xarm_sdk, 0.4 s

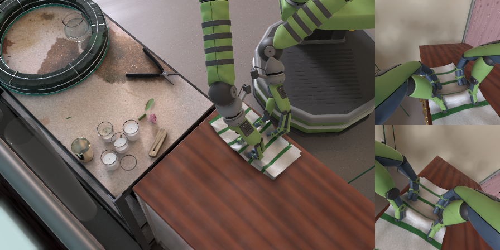R 659 -437 776, -3 -4 -100, 73 68 -5, 42, tips 15 10 146, 23 68 143, 6 67 143. L 597 -373 777, 39 -36 -85, -72 -69 -4, 38, tips 16 -15 146, 23 -66 144, 7 -69 143. Camera 1264 -571 2131, -45 -3 -89, 1 100 -4
right.set_servo_cartesian([659.4, -437.0, 775.8, -177.2, 0.2, 132.8])
right.set_gripper_position(302)
right.move_thumb(15.1, 10.2, 146.1)
right.move_index(23.2, 67.6, 143.0)
right.move_middle(6.0, 66.8, 143.1)
left.set_servo_cartesian([597.4, -373.1, 777.0, -177.2, -32.2, -47.5])
left.set_gripper_position(274)
left.move_thumb(16.0, -14.5, 146.5)
left.move_index(22.9, -66.1, 143.7)
left.move_middle(6.9, -69.0, 142.7)

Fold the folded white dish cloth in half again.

right.set_servo_cartesian([663.3, -432.9, 768.6, -175.3, -0.2, 132.8])
right.set_gripper_position(210)
right.move_thumb(15.0, 15.5, 146.8)
right.move_index(23.1, 60.4, 143.3)
right.move_middle(6.0, 59.0, 143.4)
left.set_servo_cartesian([602.1, -368.7, 771.9, -176.8, -32.0, -47.3])
left.set_gripper_position(173)
left.move_thumb(14.8, -22.7, 146.6)
left.move_index(22.9, -57.8, 143.7)
left.move_middle(6.5, -63.2, 143.6)
